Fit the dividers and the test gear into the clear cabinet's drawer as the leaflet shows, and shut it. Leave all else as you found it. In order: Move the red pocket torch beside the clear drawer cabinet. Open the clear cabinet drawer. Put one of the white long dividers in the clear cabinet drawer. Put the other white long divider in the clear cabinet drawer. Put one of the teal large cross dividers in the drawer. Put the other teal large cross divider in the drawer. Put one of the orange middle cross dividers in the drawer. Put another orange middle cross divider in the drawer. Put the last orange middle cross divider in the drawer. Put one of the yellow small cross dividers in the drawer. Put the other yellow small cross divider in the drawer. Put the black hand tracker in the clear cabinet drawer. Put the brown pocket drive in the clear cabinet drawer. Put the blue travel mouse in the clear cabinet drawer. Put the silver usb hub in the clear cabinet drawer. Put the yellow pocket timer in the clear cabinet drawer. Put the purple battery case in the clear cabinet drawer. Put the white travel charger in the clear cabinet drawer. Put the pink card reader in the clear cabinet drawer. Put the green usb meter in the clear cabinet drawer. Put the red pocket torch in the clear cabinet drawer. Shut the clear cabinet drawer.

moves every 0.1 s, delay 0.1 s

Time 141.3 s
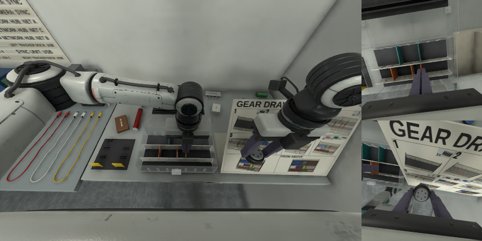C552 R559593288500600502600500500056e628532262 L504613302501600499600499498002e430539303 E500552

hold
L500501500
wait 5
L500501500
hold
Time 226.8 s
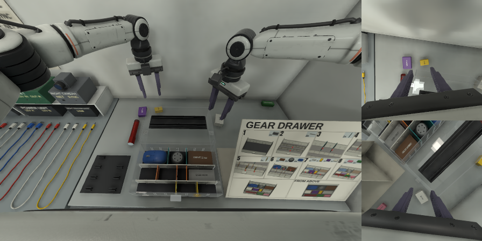C552 R539599338498600499439500580058e597516291 L464596366501600500597499526058e425524302 E500552

R513502512500483499500
R513503512501483499500
R511506510500483500500
R510508510500483500500
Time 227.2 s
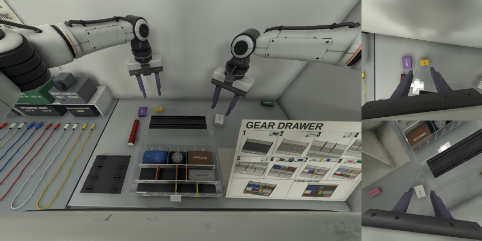C552 R545600343499600499420500560058e598519291 L464596366501600500597499526058e425524302 E500552

R508513509500485500500
R507519508500487500500e499508502
R506522506501489500500
R504524505501489500500
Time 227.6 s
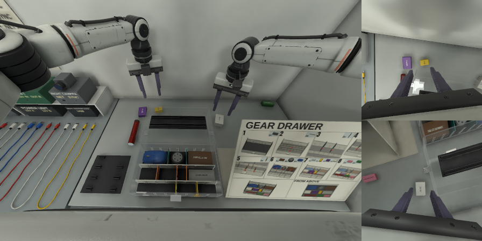C552 R548607346499600498409500541058e598523292 L464596366501600500597499526058e425524302 E500552

R504526505500489500500
R504525504500489500500
R503515502
R501504501501498500500
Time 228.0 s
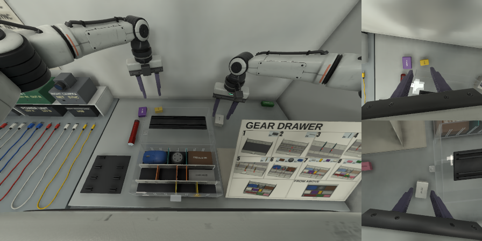C552 R550618348500600498403500526058e597529293 L464597366501600500597499526058e425524302 E500552

hold
hold
R500500500
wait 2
L501502500500507500484
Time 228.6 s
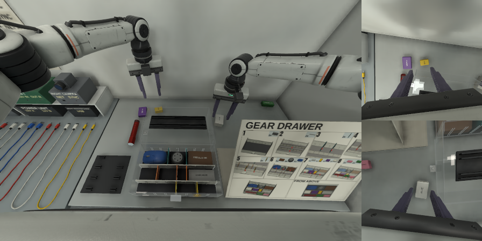C552 R550618348500600499403500525058e598529293 L464596366501600500597499526058e425524302 E500552

L501504501500515500500
L502505501500517500500
L502505501500517500500
L502505502500517500500
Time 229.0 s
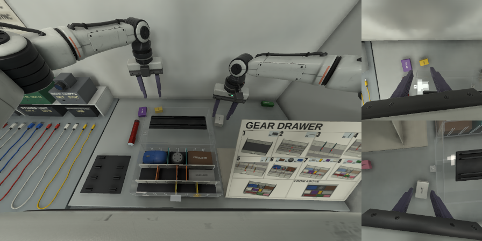C552 R550618348500600499403500525058e598529293 L465598366501600499600499508050e425526302 E500552

L501505502500517500500
L501505501500517500500
L501505501500517500500
L502505501500517500500
